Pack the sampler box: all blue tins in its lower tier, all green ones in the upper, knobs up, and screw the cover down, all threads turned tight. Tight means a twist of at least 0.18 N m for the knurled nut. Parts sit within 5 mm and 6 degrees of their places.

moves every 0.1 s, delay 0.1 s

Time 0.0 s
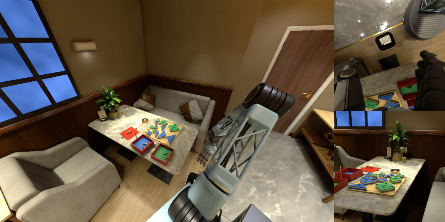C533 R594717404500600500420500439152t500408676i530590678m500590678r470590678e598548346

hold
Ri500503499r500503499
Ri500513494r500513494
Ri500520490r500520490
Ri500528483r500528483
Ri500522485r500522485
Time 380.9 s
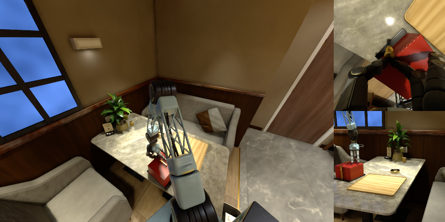C532 R473729411500600500600500505006t500484673i530607671m500513675r470603673e497552377

Rt500499500r500503498
R499501503500500500500t500499499i500501499r500503498
Rt500498500m500499500
Rt500496500m500502500
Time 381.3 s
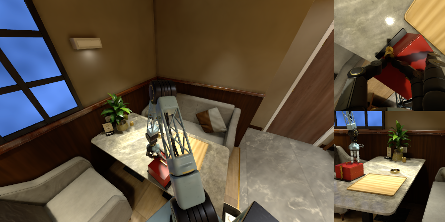C532 R473729411500600499600500504011t500482673i530606672m500516676r470601675e497552377

Rt500490501m500509501r500514491
Rt500487502i500513490m500512502r500512492
Rt500490502m500512502r500519486
Rt500496501i500513491m500505501r500512491
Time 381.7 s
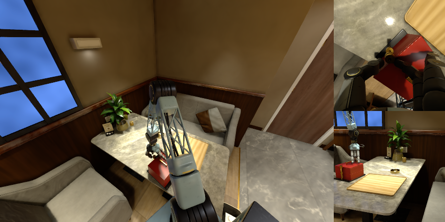C533 R473729411500600500600500505030t500472675i530607671m500525677r470609670e497552377

Rt500500501i500517487
R501500500500496500500i500514489m500499500
R501500501500486500500i500508493r500505496
R502499502500475500500i500503497r500505495
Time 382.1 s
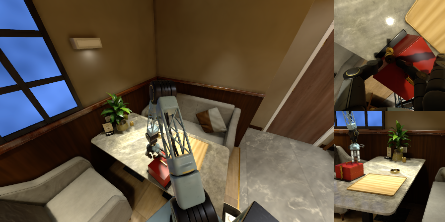C533 R473729411500600500600500509035t500470676i530623659m500528678r470620662e498552377

R501499502500467500500e519503507
R501500501500465500500r500505496
R501500500500471500500r500503497
R500500500500480500500
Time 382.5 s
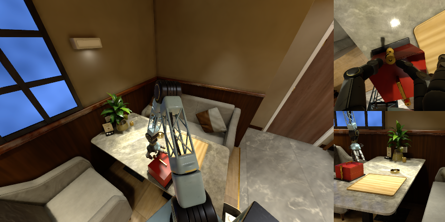C533 R473729412500600500585500552034t500471676i530624657m500528678r470621660e503553379

R499500500500490501500r500504496
Rr500503497
R501500500500500500500r500503497
Rr500503497
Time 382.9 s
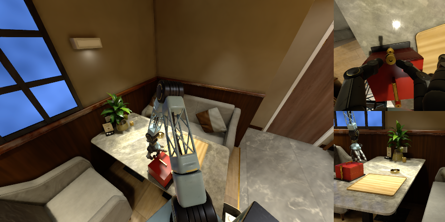C533 R473729412499600500578501563034t500471676i530624657m500528678r470619662e506553380

Rr500503497
Rr500503497
R501501501r500503497
R500501504
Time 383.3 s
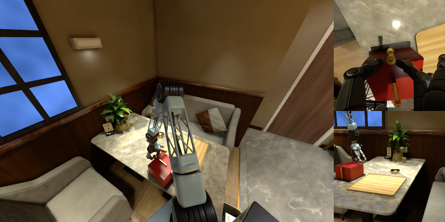C533 R473729412500600500578500563034t500471676i530624657m500528678r470617664e506553380

R500501505t500502500m500499500r500508493
R500501504t500505500m500496500r500509492
hold
Rt500505500m500496500
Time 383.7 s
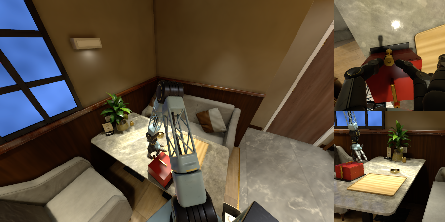C533 R473729414500600500578500563029t500473676i530624657m500526678r470619662e506554381

Rt500505500m500496500
Rt500500501m500496500
Rt500499500m500496501
Rt500506498i500499501m500493498r500504496
Rt500515494i500494505m500482492r500501499
Rt500523491i500493506m500471486r500497502
